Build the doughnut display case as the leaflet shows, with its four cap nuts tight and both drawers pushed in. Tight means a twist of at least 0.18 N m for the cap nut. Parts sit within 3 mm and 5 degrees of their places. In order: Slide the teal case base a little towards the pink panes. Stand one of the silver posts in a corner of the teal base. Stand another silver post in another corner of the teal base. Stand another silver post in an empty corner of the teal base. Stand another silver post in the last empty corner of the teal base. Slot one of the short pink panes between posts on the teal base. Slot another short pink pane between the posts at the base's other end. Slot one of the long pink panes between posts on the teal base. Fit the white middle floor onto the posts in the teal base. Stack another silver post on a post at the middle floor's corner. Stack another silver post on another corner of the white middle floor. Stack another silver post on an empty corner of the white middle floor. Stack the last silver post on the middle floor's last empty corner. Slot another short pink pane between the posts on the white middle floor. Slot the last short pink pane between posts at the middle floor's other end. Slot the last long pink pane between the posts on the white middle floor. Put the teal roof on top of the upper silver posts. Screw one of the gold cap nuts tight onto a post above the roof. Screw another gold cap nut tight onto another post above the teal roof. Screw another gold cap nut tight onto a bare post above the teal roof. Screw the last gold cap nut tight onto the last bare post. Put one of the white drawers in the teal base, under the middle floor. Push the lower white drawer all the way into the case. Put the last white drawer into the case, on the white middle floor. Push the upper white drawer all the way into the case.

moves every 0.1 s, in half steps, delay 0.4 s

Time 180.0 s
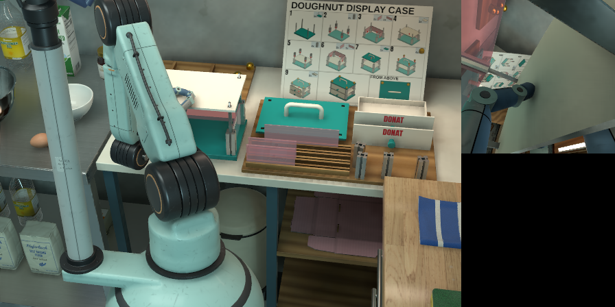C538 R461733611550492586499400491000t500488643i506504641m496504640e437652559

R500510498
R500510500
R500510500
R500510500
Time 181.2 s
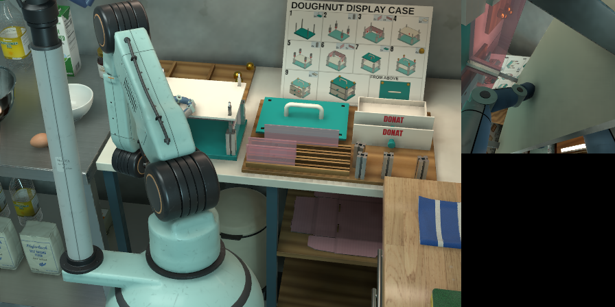C538 R461740611550492586499400491000t500488643i506504641m496504640e434659563

R500510500
R500510500
R500510500
R500510500
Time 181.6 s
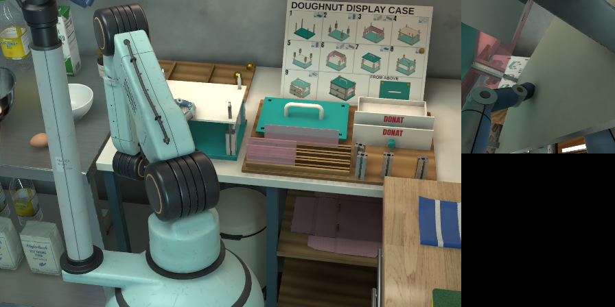C538 R462743611550492586499400491000t500488643i506504641m496504640e434661565

R500510500
R500512500
R500512500
R500510500
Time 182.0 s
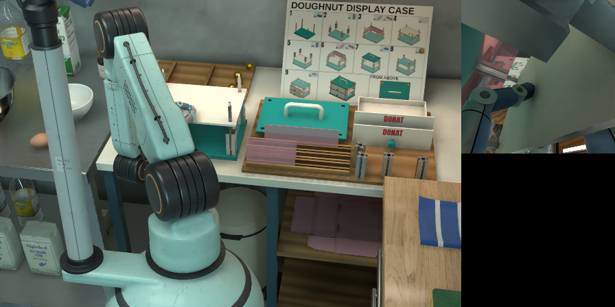C538 R462745611550492586499400491000t500488643i506504641m496504640e433664566

R500508500
R500510500
R500510498
R500510498
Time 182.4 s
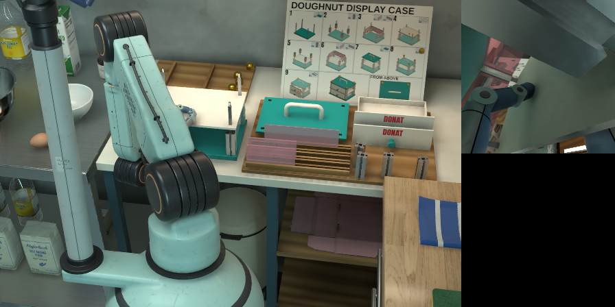C538 R462748611550492586499400491000t500488643i506504641m496504640e433666567

R500510500
R500512500
R500510500
R498508500
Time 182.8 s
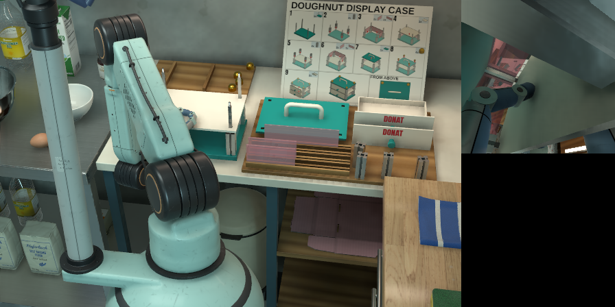C538 R462750611550492586499400491000t500488643i506504641m496504640e432669568

R500506500
R500498500t500524484i473483476m525483477
hold
Rm525483476
